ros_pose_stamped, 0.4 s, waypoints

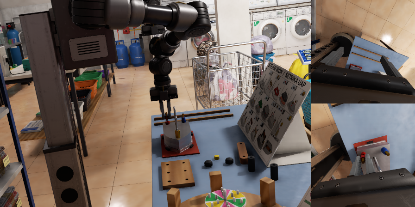R 312 54 99, 0 0 -100, 98 -19 0, 15. L 360 401 328, 0 0 -100, 100 -2 0, 110. Base. Camera 51 -1379 582, 15 95 -28, 97 -19 -12
right_pose: {position: {x: 0.3125, y: 0.0537, z: 0.0995}, orientation: {x: -0.771, y: -0.637, z: -0.002, w: 0.001}}
right_gripper: {position: 0.0146}
left_pose: {position: {x: 0.3600, y: 0.4007, z: 0.3281}, orientation: {x: -0.715, y: -0.699, z: 0.000, w: 0.002}}
left_gripper: {position: 0.1100}
base: {forward: 0.0000, left: 0.0000, turn_left: 0.000}

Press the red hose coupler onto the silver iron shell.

right_pose: {position: {x: 0.3121, y: 0.0517, z: 0.0955}, orientation: {x: -0.769, y: -0.640, z: -0.003, w: 0.001}}
right_gripper: {position: 0.0046}
left_pose: {position: {x: 0.3599, y: 0.4009, z: 0.3278}, orientation: {x: -0.713, y: -0.702, z: -0.001, w: 0.003}}
base: {forward: 0.0000, left: 0.0000, turn_left: 0.001}
